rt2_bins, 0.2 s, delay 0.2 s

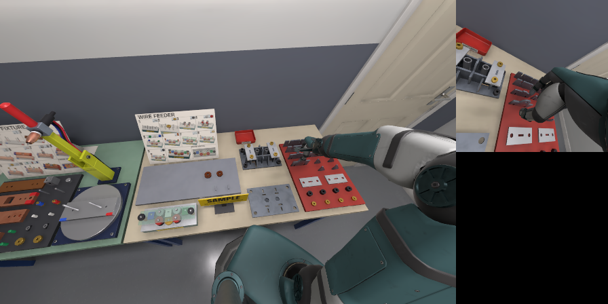R 528 146 217, 0 0 -100, 96 27 0, 23, tips 15 20 124, 15 73 125, 6 44 74. Base. Head 34 55. Camera 0 213 807, 48 32 -82, 55 -83 0

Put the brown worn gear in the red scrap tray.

0 128 128 128 128 128 128 156 128 119 130 127 140 129 128 128 128 128 128 128 128 128
